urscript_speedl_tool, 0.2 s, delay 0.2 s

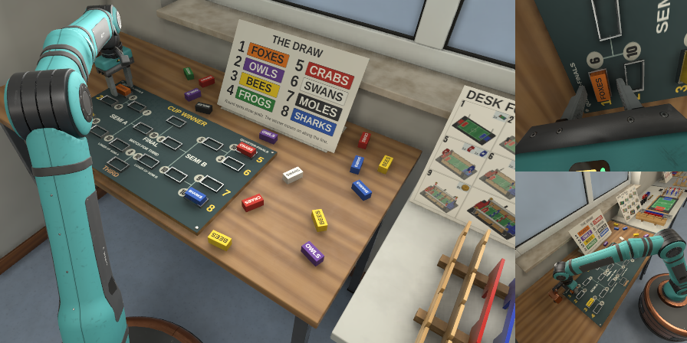R -443 719 1095, 0 100 0, -58 0 -82, 55. Camera 1556, 0 71 70, 100 0 0

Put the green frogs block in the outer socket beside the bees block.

speedl(in_tool([0.000, -0.001, -0.057, 0.00, 0.00, 0.00]), a=5)
rq_move(101)
